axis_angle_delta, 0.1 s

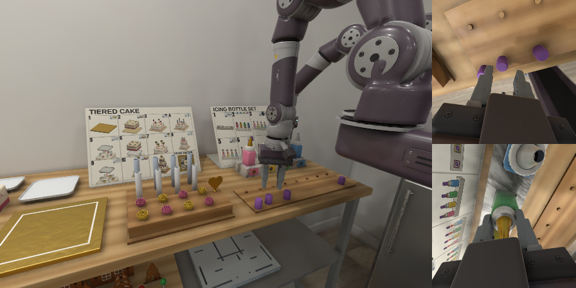R 535 -35 125, 0 0 -100, -88 -47 0, 38. L 293 211 77, 0 0 -100, -47 -88 0, 36. Base. Camera -160 608 376, 87 -39 -29, -40 -92 3

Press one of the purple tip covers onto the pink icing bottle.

right position: 0.0 0.0 0.0; rotation: -0.02 0.02 -1.00 1.0; gripper: 2.8
left position: 0.0 0.1 -0.3
base: 0.0 0.0 0.0
